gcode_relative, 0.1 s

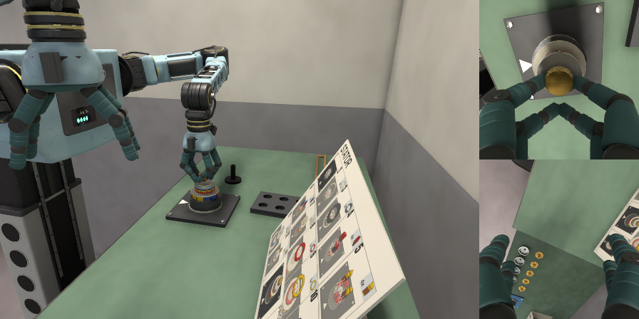R 341 -305 321, 0 0 -100, 88 47 0, 112, tips 19 -66 131, 19 66 131, -19 66 131, -19 -66 131. L 344 102 110, 0 0 -100, 99 -14 0, 25, tips 19 20 130, 19 -20 131, -19 -5 126, -19 5 126. Base. Camera 640 -625 451, -23 91 -35, 97 25 0

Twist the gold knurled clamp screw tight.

T2 G91 G1 X-2.9 Y2.7 Z0.0 A0.0 B0.1 C-12.1 S10.0
